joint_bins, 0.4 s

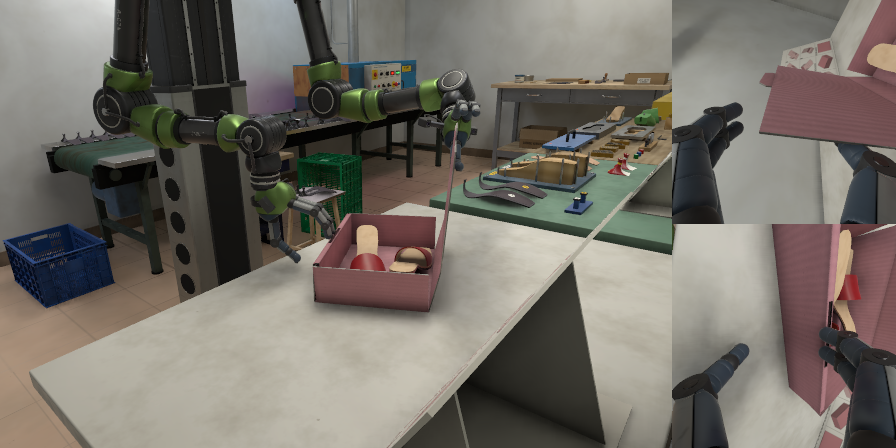R joints -12 -27 115 0 -89 -10, 363 -146 857, 59 23 -78, 72 29 63, 77, tips 0 -48 146, 12 46 147, -12 46 147. L joints 5 6 94 46 -84 -61, 595 62 1053, 48 -88 -3, -12 -4 -99, 90, tips 0 54 145, 12 -53 147, -12 -53 147. Torso joints 734. Base. Camera 924 -817 1213, -56 76 -34, 81 58 -4

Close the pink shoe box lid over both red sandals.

128 128 128 128 128 128 126 128 128 128 128 128 128 128 128 128 125 126 130 124 112 92 182 128 128 129 128 128 128 128 128 128 128 128 128 128
